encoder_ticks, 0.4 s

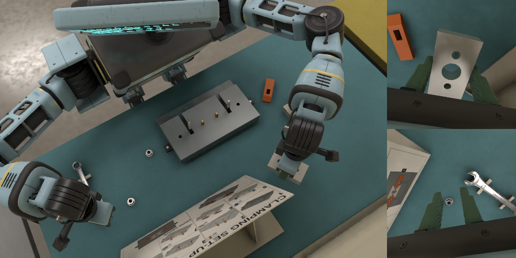R joints 138 67 -85 109 102 -106 86, 461 -368 131, 0 0 -100, -67 -74 0, 28. L joints 140 25 -102 80 -74 88 -98, 587 138 83, 1 0 -100, 48 -88 0, 56. Torso joints 330. Base. Camera 758 -202 1002, -40 17 -90, 51 86 -6
3613,2815,1084,3284,3210,841,3022,28,3640,2335,886,2963,1204,3050,935,56,330,0,0,2048

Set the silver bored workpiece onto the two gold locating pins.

3614,2815,1085,3284,3210,841,3022,28,3666,2392,899,3100,1214,3056,1015,50,330,0,0,2048
